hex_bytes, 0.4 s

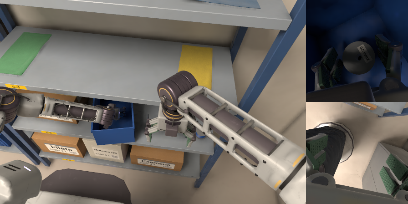R 67 602 330, 0 100 0, 99 0 -13, 112. L -188 988 710, 4 74 67, 100 0 -6, 82. Camera 1032, 2 78 62, 100 -3 0

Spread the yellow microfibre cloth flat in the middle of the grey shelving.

8008008008008008000029B08086378199F07EA43F
